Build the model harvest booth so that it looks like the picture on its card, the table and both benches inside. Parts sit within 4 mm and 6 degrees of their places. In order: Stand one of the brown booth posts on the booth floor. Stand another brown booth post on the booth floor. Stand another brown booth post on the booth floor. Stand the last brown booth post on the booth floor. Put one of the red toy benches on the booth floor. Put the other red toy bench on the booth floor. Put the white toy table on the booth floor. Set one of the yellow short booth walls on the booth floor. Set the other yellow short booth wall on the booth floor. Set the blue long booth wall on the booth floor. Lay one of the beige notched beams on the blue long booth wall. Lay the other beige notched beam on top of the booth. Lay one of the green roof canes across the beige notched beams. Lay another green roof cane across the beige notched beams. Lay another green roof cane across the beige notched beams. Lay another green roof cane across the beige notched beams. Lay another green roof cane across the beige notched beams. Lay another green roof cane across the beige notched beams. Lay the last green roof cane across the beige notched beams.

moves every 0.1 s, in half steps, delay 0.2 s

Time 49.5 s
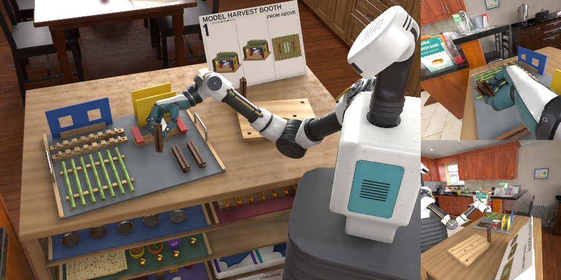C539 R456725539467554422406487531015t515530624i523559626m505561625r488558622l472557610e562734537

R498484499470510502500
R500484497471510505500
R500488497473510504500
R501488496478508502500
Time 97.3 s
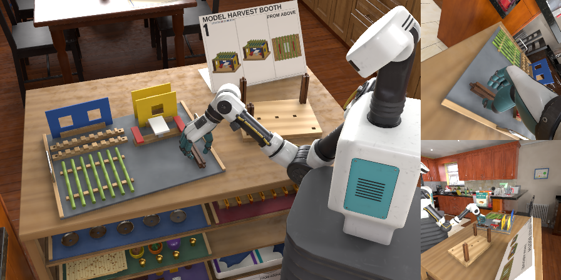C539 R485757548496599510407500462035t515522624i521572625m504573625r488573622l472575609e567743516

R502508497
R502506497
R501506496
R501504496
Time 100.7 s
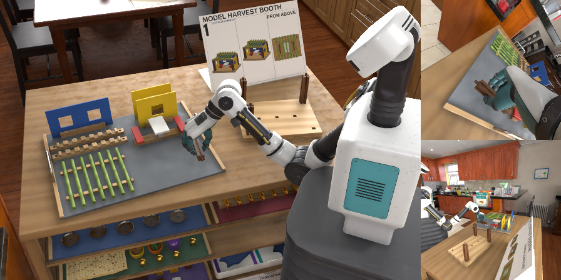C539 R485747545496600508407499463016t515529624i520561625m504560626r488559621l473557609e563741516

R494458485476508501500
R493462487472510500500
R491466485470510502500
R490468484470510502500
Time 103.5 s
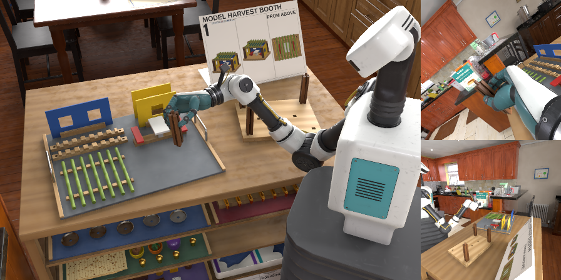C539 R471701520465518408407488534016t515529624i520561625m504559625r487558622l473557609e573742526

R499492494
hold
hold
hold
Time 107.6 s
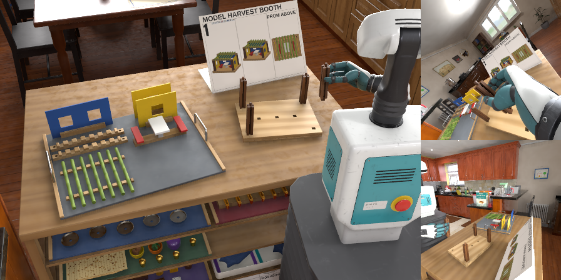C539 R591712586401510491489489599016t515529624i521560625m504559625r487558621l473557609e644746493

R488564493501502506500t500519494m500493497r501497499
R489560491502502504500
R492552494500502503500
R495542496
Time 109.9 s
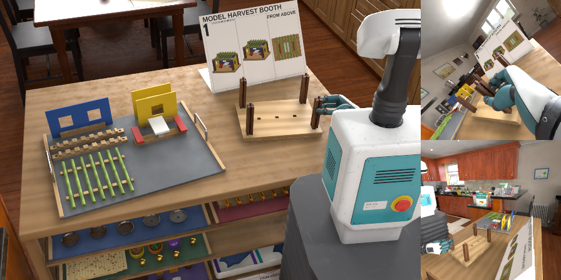C539 R588739585400505493492487599016t515529624i521560625m504559625r488558622l473557609e642749484

R498506499
R498506499
R497506498
R497506498
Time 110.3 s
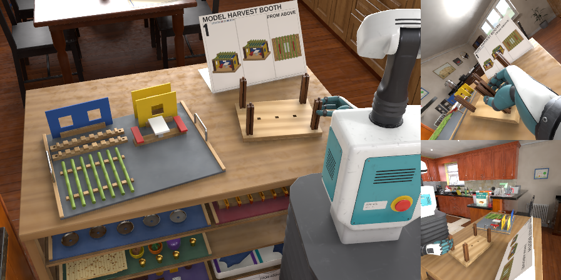C539 R588741585400505493492487599016t515529624i521560625m504559625r488558622l473557609e642749484

R498496499
hold
hold
hold
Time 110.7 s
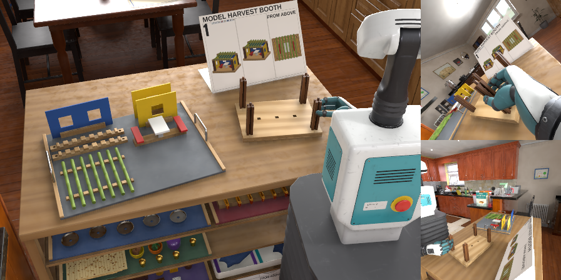C539 R588741585400505493492487599016t515529624i521561625m504559625r488558622l473557609e642749484

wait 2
Rt500513497i500494498m500496499r500498499
R497498498t500503500i500498500m500499500r500499500
Rt500498500i500502500m500501500r500502500l500502500
Rt500497500i500504500m500504500r500504500l500504500
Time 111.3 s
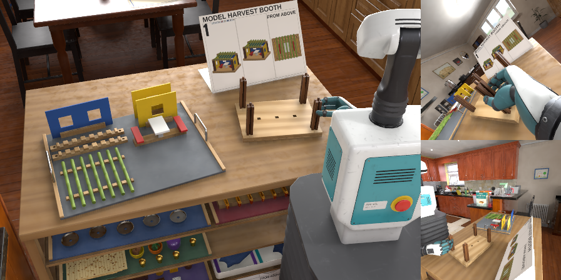C539 R588741585400505493492487599017t515528625i521561626m504560626r488558622l473557609e642749484

Rt500494499i500507499m500509499r500510500l499509500
Rt500484499i500518499m500518499r500520500l498520501
Rt500488500i500515500m500514500l500518500
Rt500493500m500510500l500513500
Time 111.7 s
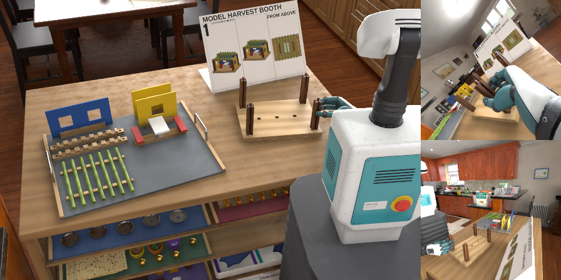C539 R588741585400505493492487599041t515517624i521574625m504573625r488573622l471572610e642749484

Rl501506499
hold
hold
hold
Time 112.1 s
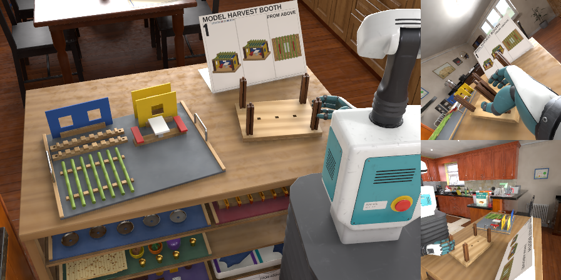C539 R588741585400505493492487599051t515514624i521580625m504579625r488580622l472582609e642749484

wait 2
R501496498
R508496499
R516496500
R523494500
R530488501
R536480500
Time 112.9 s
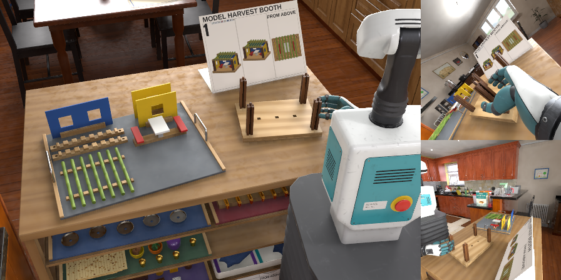C539 R591741586400505493492487599051t515514624i521580625m504579625r488580622l472582609e645749485

R539472503500500497500
R539466506502498494500
R538464507503496490500
R537462509504496485500t500501500i500499500
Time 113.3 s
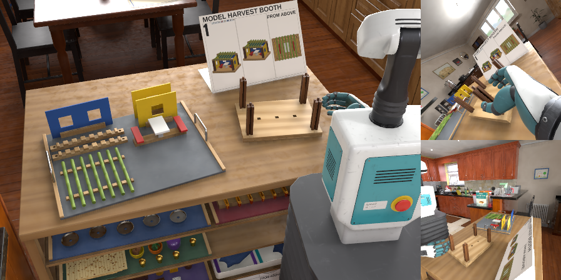C539 R599737586400506492492487599051t515514624i521580625m504579625r488580622l472582609e654746486

R534466515506496479500
R531472519510494475500t500501500i501500500r500498500l500498500
R528478522510492472500t500506500i500498500m500499500
R525480523509492469500t500503500i500496500m500496500r500497500l500497500
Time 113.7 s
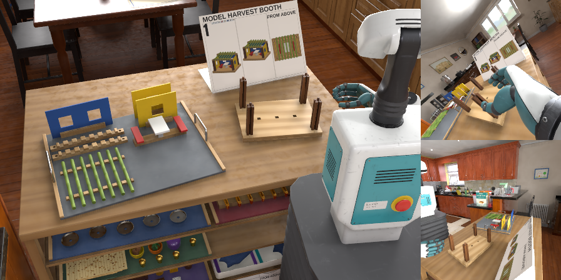C539 R607731589402519490487485598050t515515624i521579625m504579625r488580622l472582609e661741492

R527482521511492468500t500505500i500497500m500499500
R527482521511492468500t500502500i500496500m500496500r500497500l500497500
R525482520509492469500t500504500i500498500m500499500
R525482520509492469500t500509499i500495500m500497500r500498500l500498500
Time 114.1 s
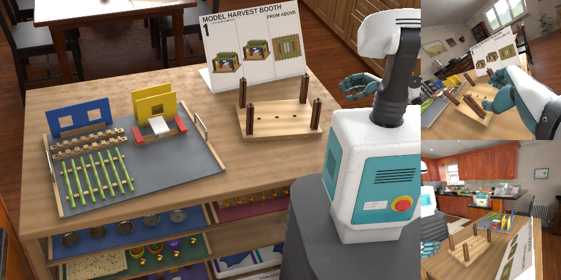C539 R614728595411544486476482595042t515519624i521575625m504577625r488576622l472578609e663736501

R526482518511492468500t500502500i500499500m500499500
R525482520511492468500t500507499i500495500m500497500r500499500
R524482522509492469500t500495500i500501500m500499500
R524482522509490469500
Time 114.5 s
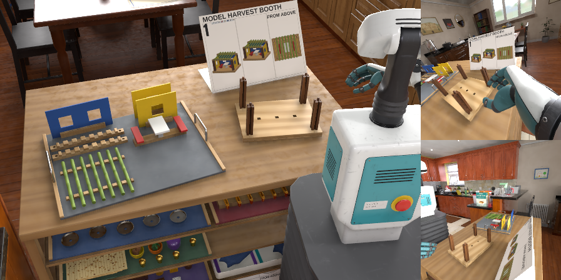C539 R620726599423562485467482593034t515525624i521572625m504574625r488574622l472576609e662730510

R523482519511490468500
R523482519511492468500
R523482519512492469500
R525484517512492469500
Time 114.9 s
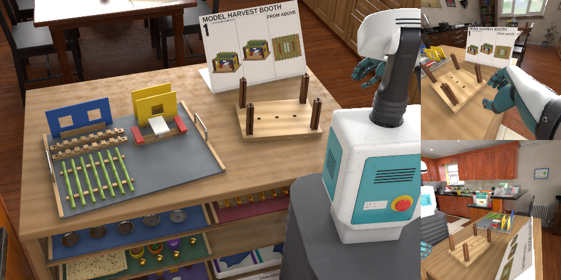C539 R627724604440579485457484589037t515521624i521573625m504573625r488574622l472576609e659723519

R526484518509492469500
R525484520509492469500
R522484520511492468500
R522484520511492468500
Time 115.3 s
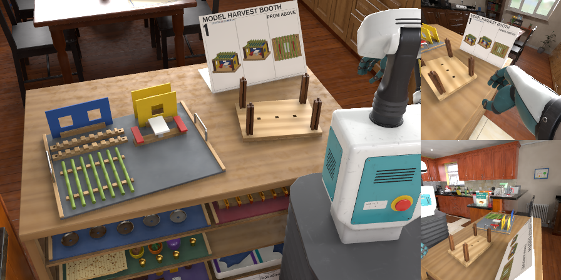C539 R634721609463592489447489584038t515520624i521573625m504573625r488574622l472576609e655717525

R522484520509492469500
R522486517508492471500
R518488512509494476500
R515490510508496481500
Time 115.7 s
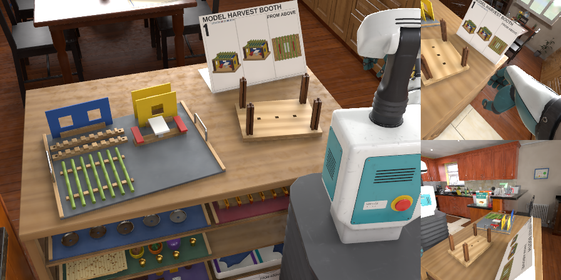C539 R640719614486599494441496580038t515520624i521573625m504573625r488574622l472576609e649710531

R511492506504496485500
R505494504503498490500
hold
R498496499
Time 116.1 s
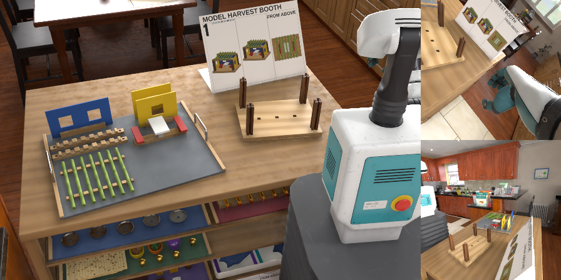C539 R644718616497600497438500579038t515520624i521573625m504573625r488574622l472576609e647708532

hold
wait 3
B500500504
B501501511
B501502519
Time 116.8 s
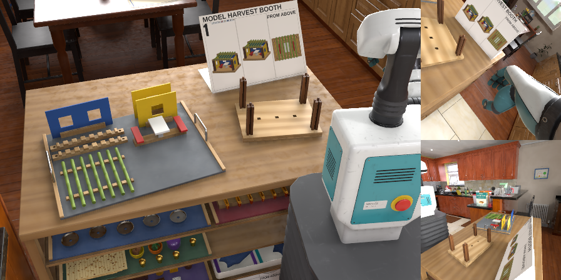C539 R643718617497600498438500579038t515520624i521573625m504573625r488574622l472576609e647708533

B501503527
B502504535
B502505542
B502506549
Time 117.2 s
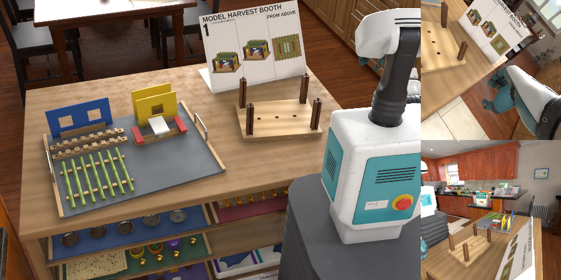C539 R631718620497600498433500574038t515520624i521573625m504573625r488574622l472576609e639708538

B502507556
B503507561
B503507567
B503508571
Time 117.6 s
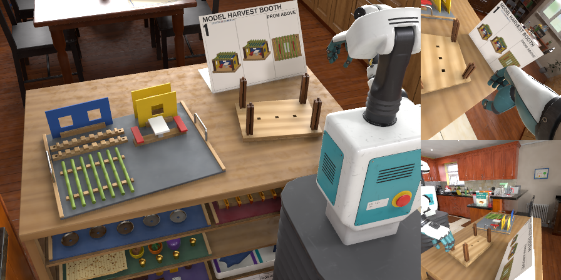C539 R602718625498600497422500563038t515520624i521573625m504573625r488574622l472576609e621708545

B503509575
B503509578
B503509581
B503509581
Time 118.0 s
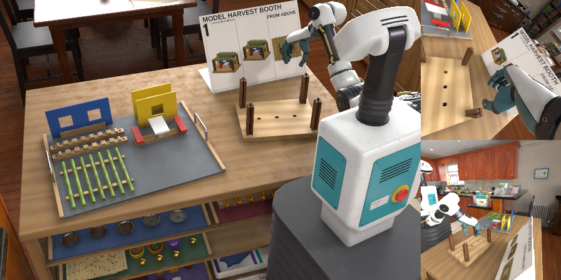C539 R553718624499600497409500542038t515520624i521573625m504573625r488574622l472576609e595708551

B504509582
B504510582
B503510581
B503509580
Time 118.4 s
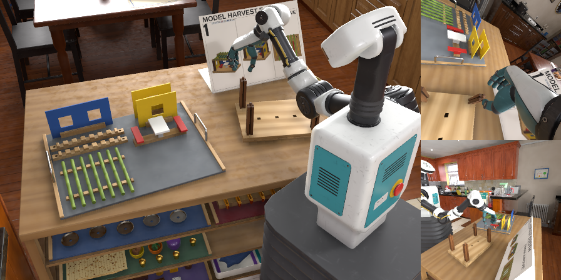C539 R513718614499600497402500521038t515520624i521573625m504573625r488574622l472576609e566708551

B503508576
B503508572
B503508569
B503508564
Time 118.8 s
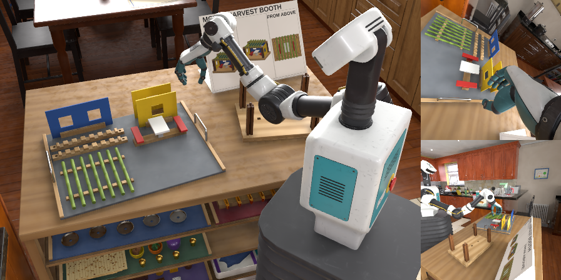C539 R468718589500600496400500494038t515520624i521573625m504573625r488574622l472576609e539708544

B502507560
B502506553
B502505547
B502504540
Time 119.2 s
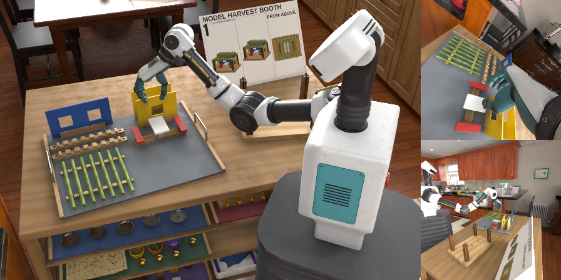C539 R444718567501600497403500478038t515520624i521573625m504573625r488574622l472576609e520708534

B502504532
B501503525
B500502517
B500501509
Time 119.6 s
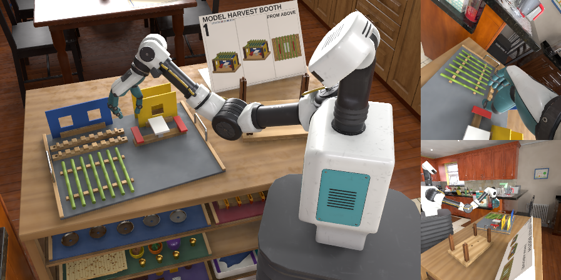C539 R430718551501600497406500467038t515520624i521573625m504573625r488574622l472576609e510708527

hold
hold
hold
hold
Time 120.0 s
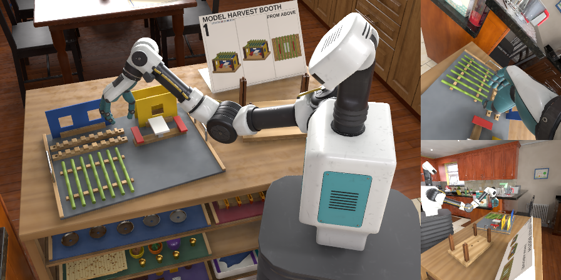C539 R427718547501600497407500464038t515520624i521573625m504573625r488574622l472576609e508708526

hold
hold
hold
R503500502
R504506511
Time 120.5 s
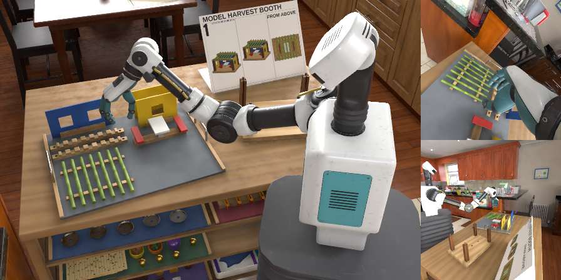C539 R427718547501600497407500464038t515520624i521573625m504573625r488574622l472576609e508708526

R507516521
R509524527
R511532537
R515540545
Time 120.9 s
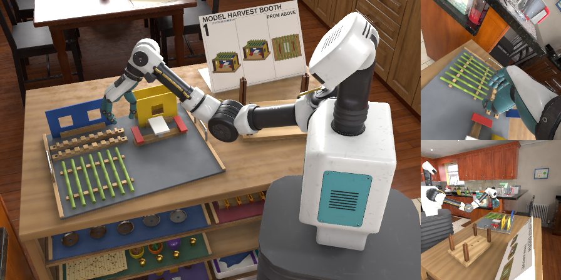C539 R428722552501600497407500464038t515520624i521573625m504573625r488574622l472576609e510709528

R516546551
R513548551
R511548547500498500500
R510546542
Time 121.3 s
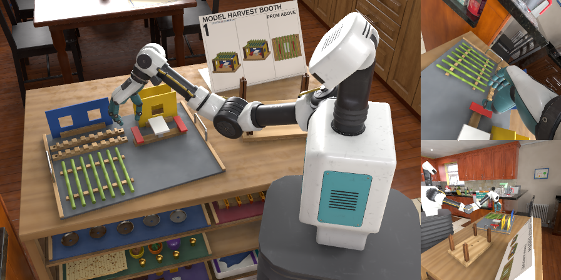C539 R431732563501600497407500464038t515520624i521573625m504573625r488574622l472576609e514709534

R509542533
R508538522
R504532511
R502524504
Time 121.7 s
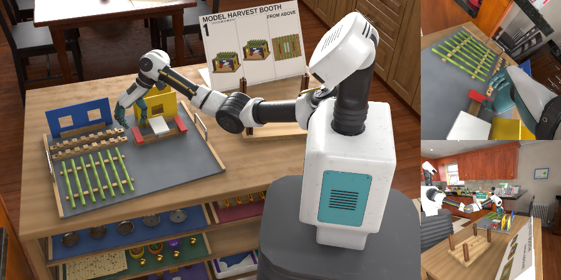C539 R432742570502600496407500463038t515520624i521573625m504573625r488574622l472576609e516708537

R502514501
R501508498
hold
hold
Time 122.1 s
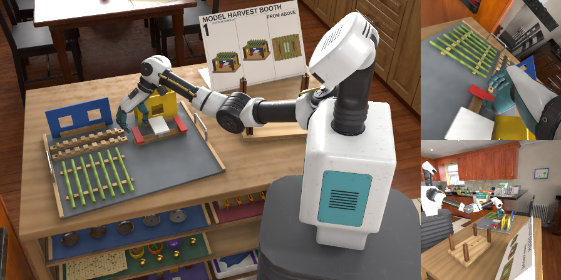C539 R432747572502600496407500464038t515520624i521573625m504573625r488574622l472576609e516708537

hold
R504496498
R504498498
R505502497500498503500
R507504498
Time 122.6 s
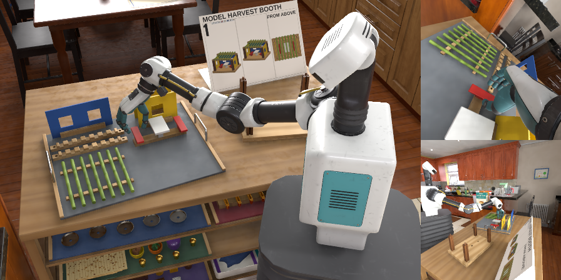C539 R432747572501600496407500463038t515520624i521573625m504573625r488574622l472576609e516708537

R507506498
R504506498
R502508497
R501508496
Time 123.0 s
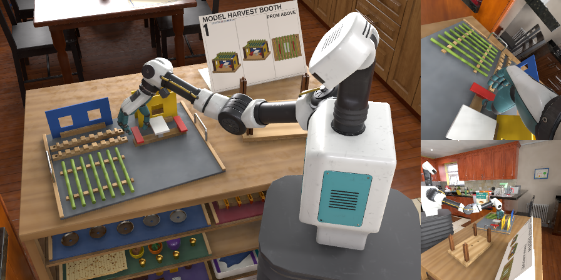C539 R433749572500600497407499463038t515520624i521573625m504573625r488574622l472576609e517710537

R501508496
R502506497
R504506498
R504506498
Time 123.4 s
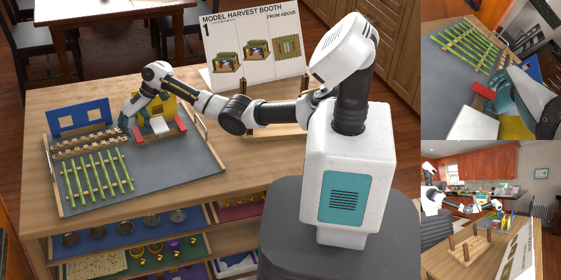C539 R433752572500600496407499463038t515520624i521573625m504573625r488574622l472576609e517710537

R502506497
R502504497
hold
hold
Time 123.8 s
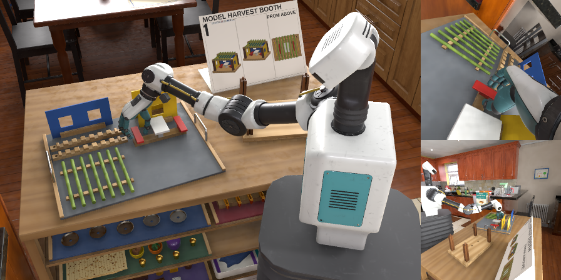C539 R433754572500600496407499463038t515520624i521573625m504573625r488574622l472576609e517711537

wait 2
Rt500504500i500495500m500496500r500495500l500494500
hold
Ri500495500m500496500r500495500l501494500
Rt500503500i500495500m500496500r500495500l501495500
Ri500495500m500496500r500495500l500495500
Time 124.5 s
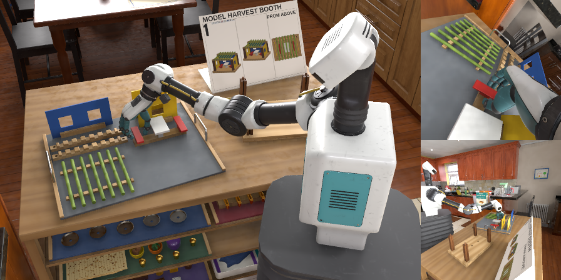C539 R433754572500600496407499463030t515524624i521568625m504569625r488569622l472570609e517711537

Rt500503500i500495500m500496500r500495500l500495500
Rt500503500i500495500m500496500r500495500l500495500
Ri500499500m500496500r500495500l500495500
Rt499498500m500496500r500497500l500495500
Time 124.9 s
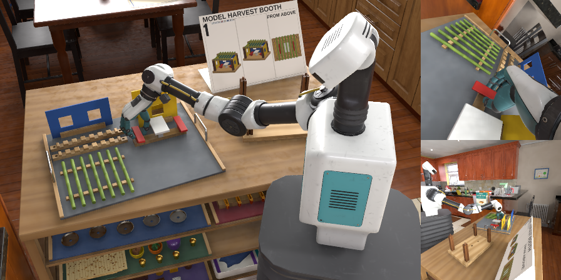C539 R433754572500600496407499463023t516526624i521563626m504565625r488564622l472565609e517711537

R502498497m500495500r500500499l500495500
Rt500505499i500496499m500500499r500498499l500498500
Rt501514497i500492498m500498499
Rt502521495i499489497m500496498
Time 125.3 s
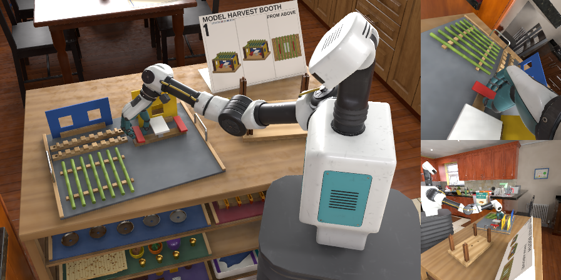C539 R433754572500600496407499463023t515524624i521563626m504562626r488562621l472558609e517711537

Rm500495498r500497499
Rt501519495i499487496m500494498
R504496498m500493498l500499500
Rr501496499
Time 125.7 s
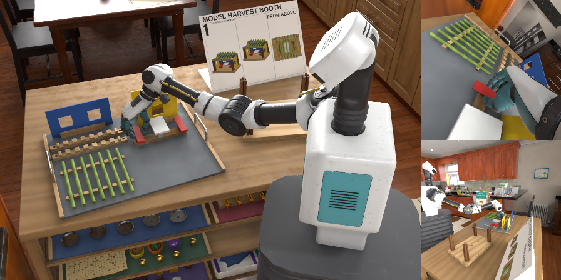C539 R433754572500600496407499463019t516528624i521562626m504562625r487562622l472559609e517711537

hold
hold
R502496497
R501496496
R498496496
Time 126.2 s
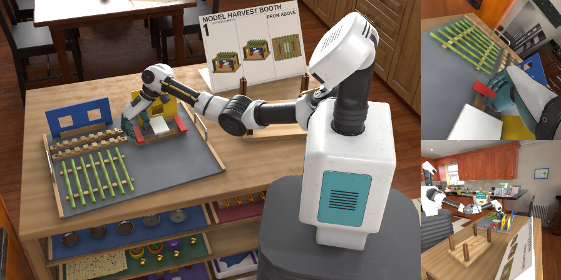C539 R433754572500600496407499462019t515528624i521562626m504562625r488561622l472558609e517711537

R498496496
hold
R501492496
R501488496
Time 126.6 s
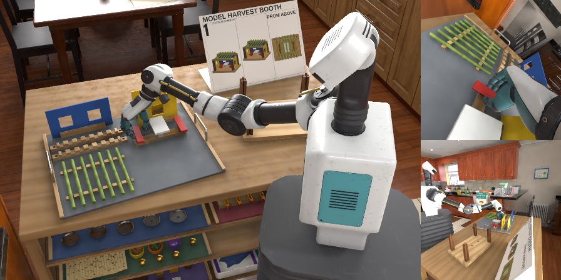C539 R433754572500600496407499463019t515527624i521561626m504561625r488560622l472558609e517710536

R501484496
R501474496
R501466496
R503456493t500520494m501495498r500497499
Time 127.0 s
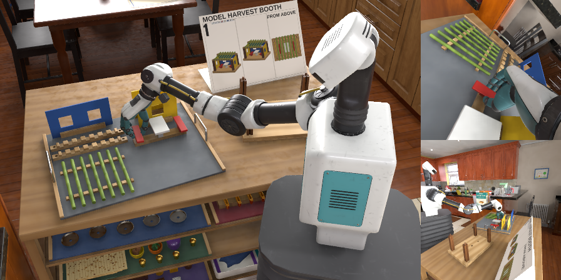C539 R432752571501600496407499463019t516527624i521561626m504561625r488560622l472558609e517710536

R510448490500498500500
R518440487500496500500
R527440483500494500500
R539444483500492500500
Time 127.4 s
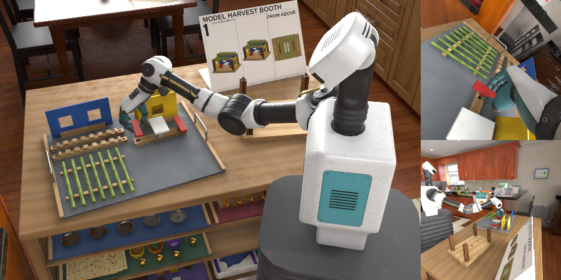C539 R433743570500600497408499462019t516527624i521561626m504561625r488560622l472558609e518710538

R552450486500488500500
R562456486500484500500
R570462487498482499500
R571464488498484499500
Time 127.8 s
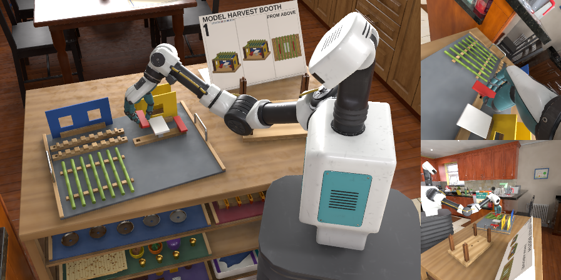C539 R442732567500600497411499455019t516527624i521561626m504561625r488560622l472558609e526714542

R568466488500484497500
R558470488500486497500
R547476489498488499500t499520494
R533484491497492500500
